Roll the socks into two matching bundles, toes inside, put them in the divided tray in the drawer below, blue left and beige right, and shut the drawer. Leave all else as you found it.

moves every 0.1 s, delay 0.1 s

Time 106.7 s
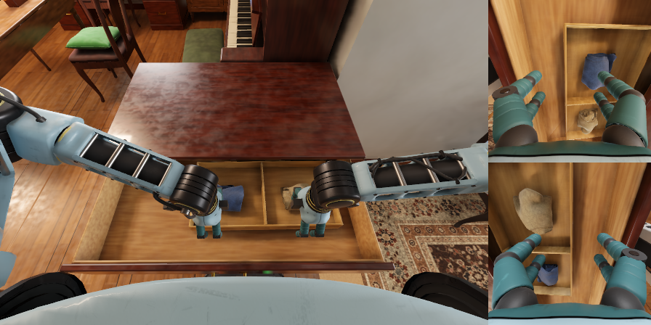C558 R539632294501600507501507400080t518452631i519548631m481548631r481452631e610553282 L477632294500599510498490599080t519548631i519452631m481452631r481548631e407550300 E500558

B444514501
B450513501
B458510500
B468508500
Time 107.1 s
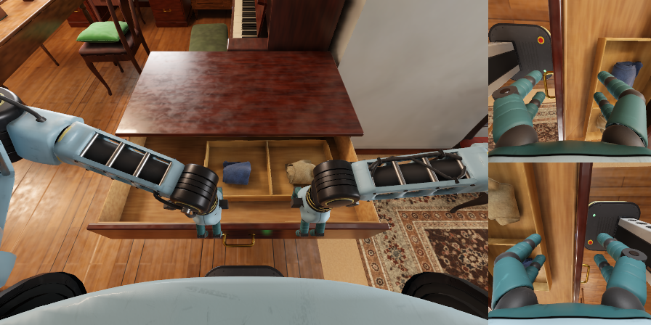C558 R539632295501600507501507400080t518452631i519548631m481548631r481452631e610554283 L477632295500599511498489599080t519548631i519452631m481452631r481548631e407550301 E500558

B480505500
B491502500
hold
hold
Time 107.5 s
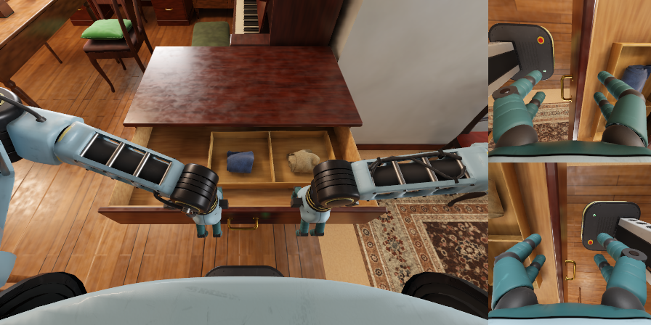C557 R539632295501600508501508400080t518452631i519548631m481548631r481452631e610554284 L477632295500599511498489599080t519548631i519452631m481452631r481548631e407550301 E500558

hold
hold
hold
hold
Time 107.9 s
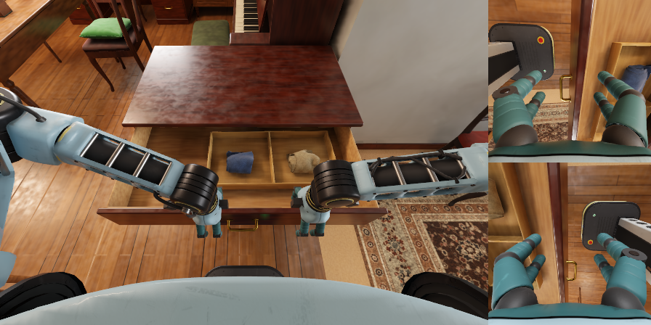C558 R539632294501600507501507400080t518452631i519548631m481548631r481452631e610553282 L477632294500599510498490599080t519548631i519452631m481452631r481548631e407550299 E500558

hold
L498507484504501500500t500494500i500506500m500506500r500494500
L497514469508502500500t500488500i500512500m500512500r500488500
L497522465512502500500t500488500i500512500r500488500
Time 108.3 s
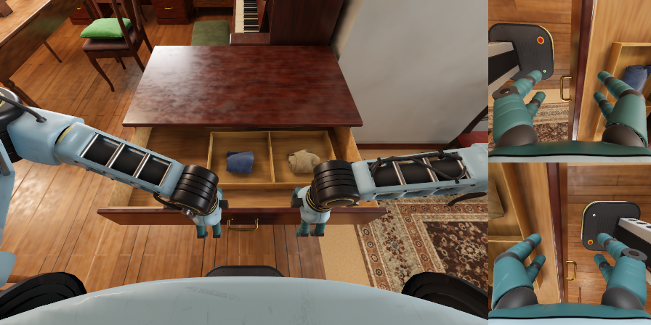C558 R539632294501600507501507400080t518452631i519548631m481548631r481452631e610553282 L477633293500599511498489599078t519547631i519453631m481453631r481547631e407551300 E500558

L498528472515501500500t500488500i500512500m500512500r500488500
L499534484517501500500t500488500i500512500m500512500r500488500
L500538493517501500500t500488500i500512500m500512500r500488500e525534502
L500539499516500499500t500488500i500512500m500512500r500488500e523532499
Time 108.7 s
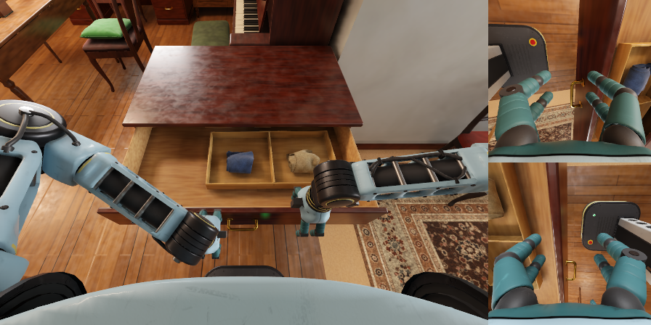C558 R539632294501600507501507400080t518452631i519548631m481548631r481452631e610553283 L476642284500596528500472596048t519531631i519467631m481467631r481533631e414561301 E500558

L499538503514500499500t500488500i500513500m500513500r500488500e520528497
L499534507512500499500t500489500i500513500m500513500r500488500e516523496
L499530510509500500500t500496499i500506498m500506498r500494498e519513500
L500525513507500500500t500489495i500517493m500518493r500482493e521503504
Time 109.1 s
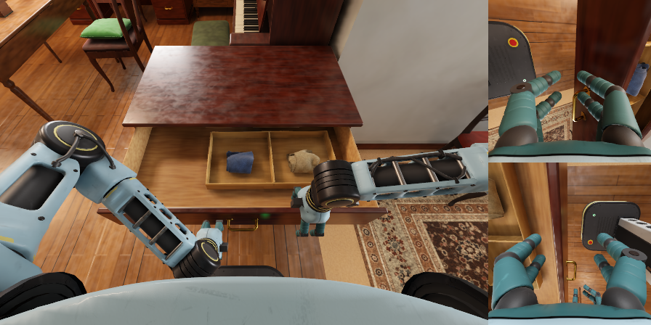C558 R539632294501600507501507400080t518452631i519548631m481548631r481452631e610553282 L476656285500590544500456590019t519517631i519482631m481481631r481519631e421571301 E500558

L500519517506500500500t500497499i500504499m500505499r500496499e520496506
L500512521505500500500t500490497i500515495m500515495r500486495e512494505
L500507525504500500500t500487494i500521489m500520489r500480490e504492504
L499505531503500500500t500501501i500500501m500500501r500500501e499490504
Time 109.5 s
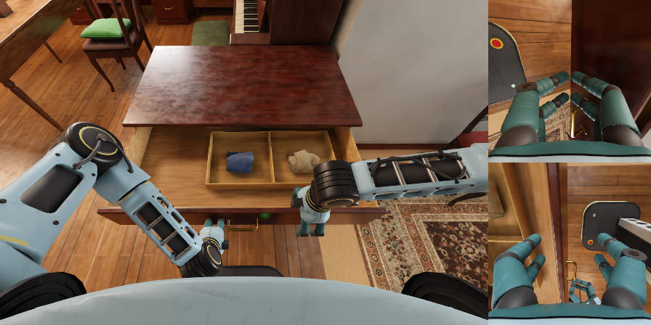C558 R539633294501600507501507400080t518452631i519548631m481548631r481452631e610553282 L476663291500586551500449586001t519509629i519492628m481493628r481508628e428572302 E500558

L499503538504500500500t500506504i500492504m500493504r500507504e497488504
L499503546504500500500t500508504i500491504m500492504r500508504e496487504
L500501553504500500500i500494502m500494502e496486504
L500501557505500500500t500504501m500497501r500503501e497486504
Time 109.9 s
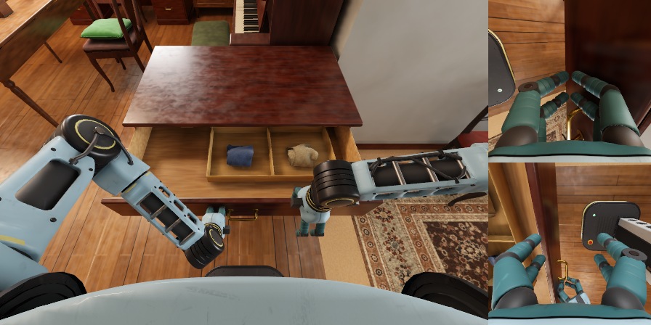C558 R539632295501600507501507400080t518452631i519548631m481548631r481452631e610553283 L476665304500583555500445583005t519512631i519490630m481490631r481510630e428569304 E500558

L500500559505500499500m500499500e498488503
L500500560506500499500r500501500e498492502
L500499560506500500500e493499499
L499499560506500500500
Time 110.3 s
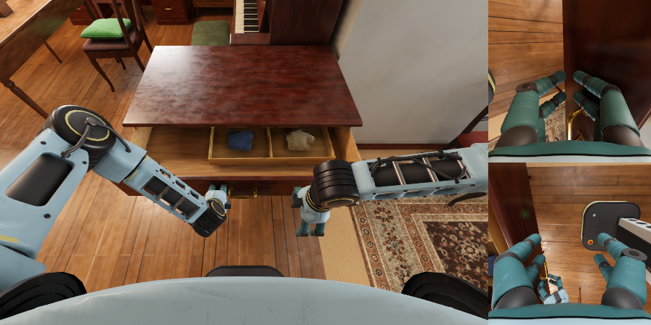C558 R539632295501600507501507400080t518452631i519548631m481548631r481452631e610553283 L477665324500580560500440580009t519513631i519487631m481487631r481513631e427565304 E500558

L499499559506501500500
L499499559507501500500
L500499559507500500500e512503501
L500498559507500500500e515505501
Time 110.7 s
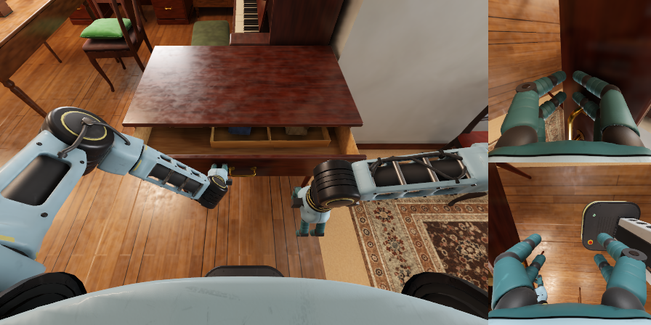C558 R539632294501600507501507400080t518452631i519548631m481548631r481452631e610553282 L477665345500576566501434576009t519512631i519487631m481487631r481512631e427566304 E500558

L500498558507500499500e516507500
L500497556506501499500e512514497
L500498551506500500500e513517495
L499498544505500500500e515516495
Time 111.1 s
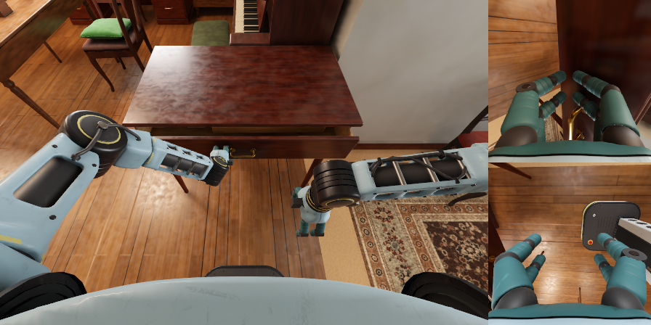C558 R539632294501600507501507400080t518452631i519548631m481548631r481452631e610553282 L477665366500570571500429570009t519512631i519487631m481487631r481512631e432568304 E500558

L499499537t500504501
L499499528
L499499521r500500501
L499499515r500499500
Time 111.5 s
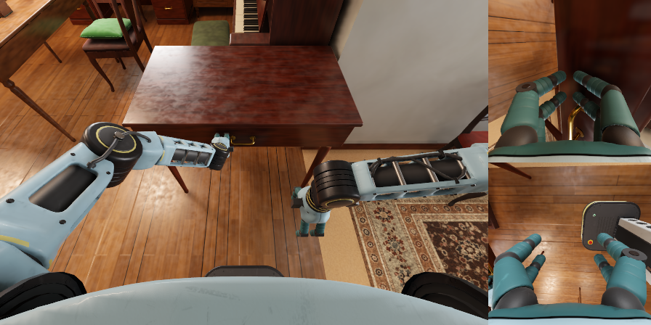C558 R539632294501600507501507400080t518452631i519548631m481548631r481452631e610553282 L477665380500568574500426568009t519513631i519487631m481487631r481513631e437573302 E500558

L500498512
L500498507501500500500
Lr500502501
Lt500507502r500505501
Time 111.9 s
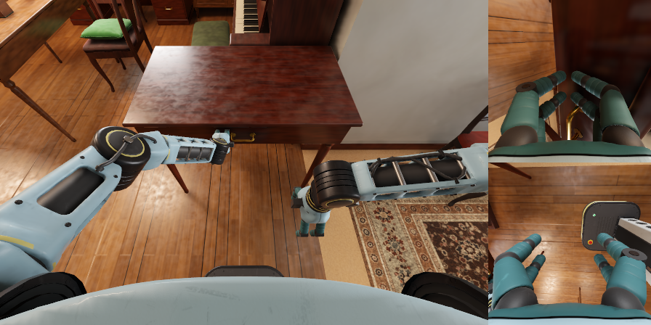C558 R539632295501600507501507400080t518452631i519548631m481548631r481452631e610554283 L477665385500567574500426567006t519509630i519487631m481487631r481509630e440575302 E500558

Lt500509503r500506502
Lt499510503r500507502
Lt499511504r500508503
L499500502t499516504i500496501m500496500r500513503
L499499494t500530502i500485500m500484500r500528502
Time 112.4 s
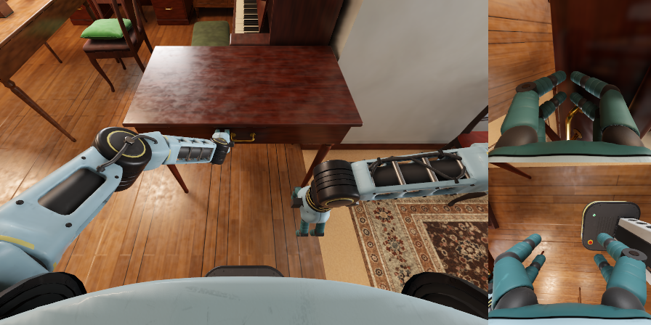C558 R539632295501600507501507400080t518452631i519548631m481548631r481452631e610553283 L477665385500567574500426567005t519509629i519487631m481487631r481508629e440575302 E500558

L499496484t500540500i500475500m500475500r500542499
L499490475499501500500t500543498r500543498
L499484469497501500500t500537496r500536496e477476508
L499482465494500500500t500526496r500525496
